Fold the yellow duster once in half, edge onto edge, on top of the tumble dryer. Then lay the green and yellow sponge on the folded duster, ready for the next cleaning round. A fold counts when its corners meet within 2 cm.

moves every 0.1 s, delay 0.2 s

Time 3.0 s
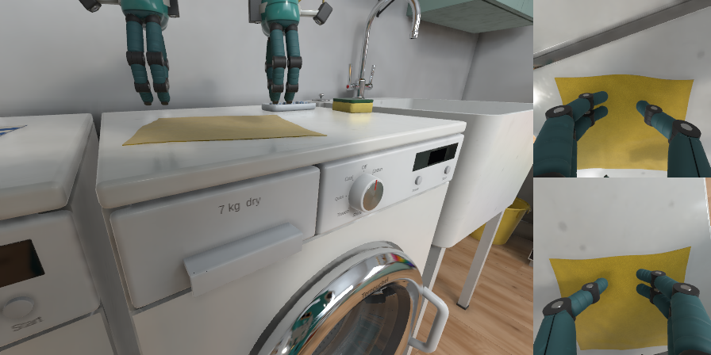C521 R506503359501600500520500402039t500471645i512527646m488527646e476445289 L459503349500600500480500598039t500528645i512473647m488473647e443448276

hold
hold
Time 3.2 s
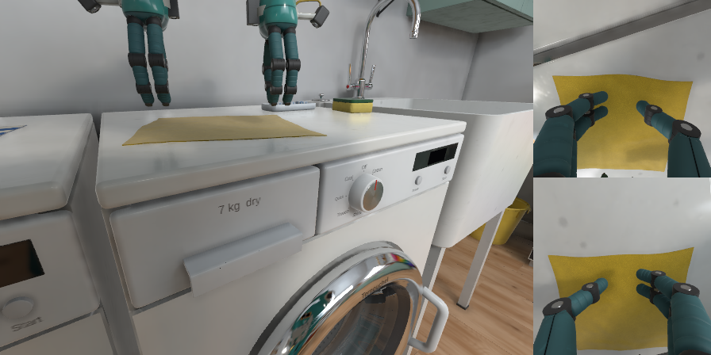C521 R505503359501600500522500402039t500471645i512527646m488527646e476446289 L459503349500600500478500598039t500528645i512473647m488473647e443448276

R500501500 L500502500
R501508502 L497510501
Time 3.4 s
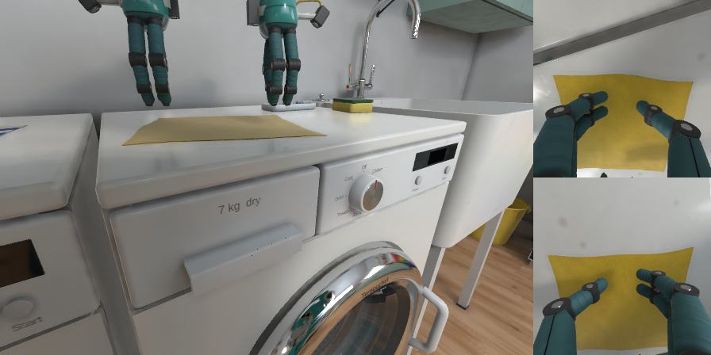C521 R505503359500600500522500402039t500471645i512527646m488527646e476446289 L459503349500600500478500598039t500528645i512473647m488473647e443449276

R502516503 L494517502
R501518503500499500500 L495519503
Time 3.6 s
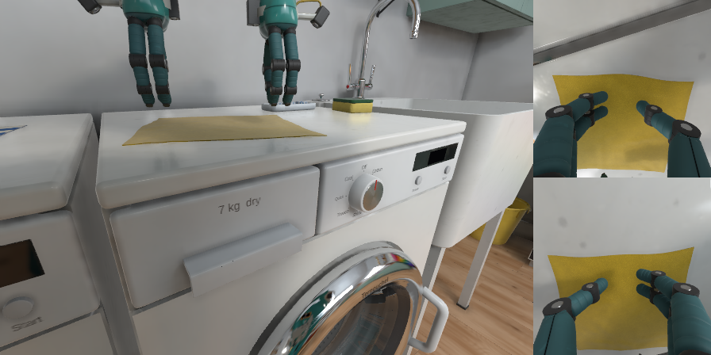C521 R505504359500600500522500402039t500471645i512527646m488527646e476446289 L459504349500600500478500598039t500528645i512473647m488473647e443449276

R500515501 L497516502
R500511500e499503500 L499512500
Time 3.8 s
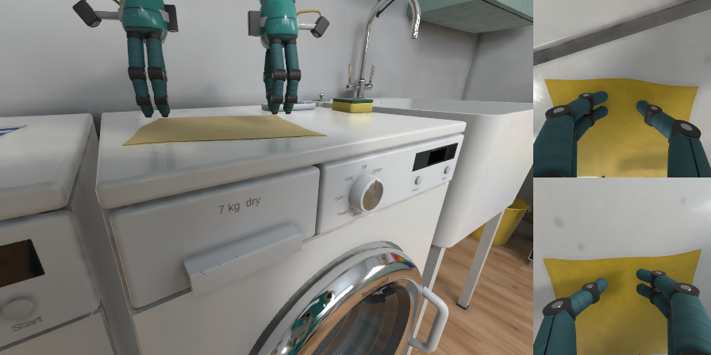C521 R506508360500600500522500402039t500471645i512527646m488527646e476448290 L458508349500600500478500598039t500528645i512473647m488473647e442451276

R501508500 L500508500
R501504500 L500505500
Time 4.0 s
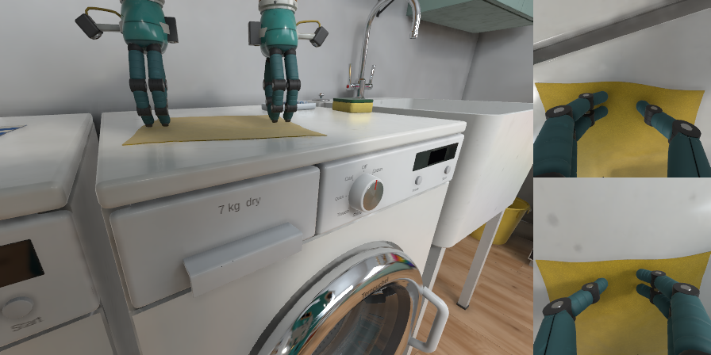C521 R506511360500600500523500403039t500471645i512527646m488527646e476449291 L457511349500600500478500598039t500528645i512473647m488473647e442453276

hold
Ri500500501m500500501
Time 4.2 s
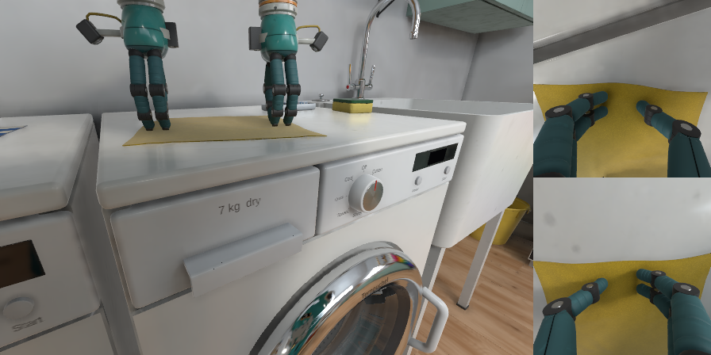C521 R506512360500600500523500403039t500471645i512527646m488527646e476450291 L457512350500600500478500598039t500528645i512473646m488473646e442453276

hold
Rt500503501i500497501m500497501 Lt500496500i500503500m500503500
R500503501t500504500i500496500m500496500 Li500504500m500504500
R500504501t500505500i500495500m500495500 L500503501t500495500
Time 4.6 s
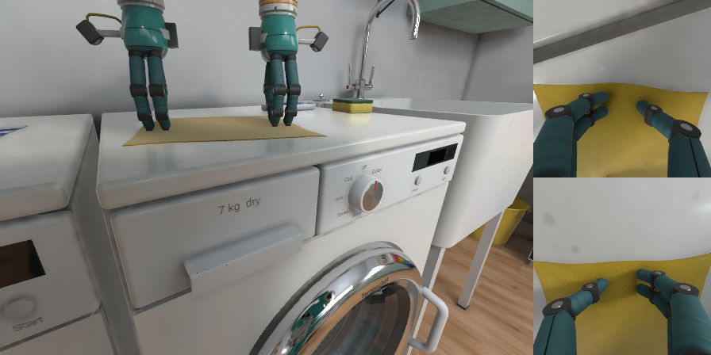C521 R506512360500600500523500403038t500471645i512527646m488527646e476450291 L457512349500600500478500598038t500529645i512473646m488473646e442454276

Rt500505500i500495500m500495500 Lt500496500i500504500m500504500
Rt500505500i500495500m500495500 Lt500496500i500504500m500504500
